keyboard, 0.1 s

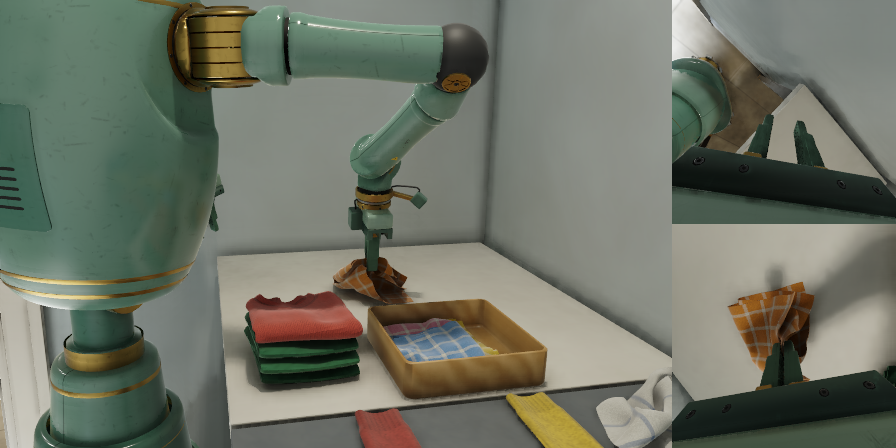R 70 351 1124, -1 99 15, 19 15 -97, 4. L -287 335 1318, 14 95 27, 69 -29 66, 30. Base. Camera 1222, 0 24 97, 100 -1 0

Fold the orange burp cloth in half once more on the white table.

-
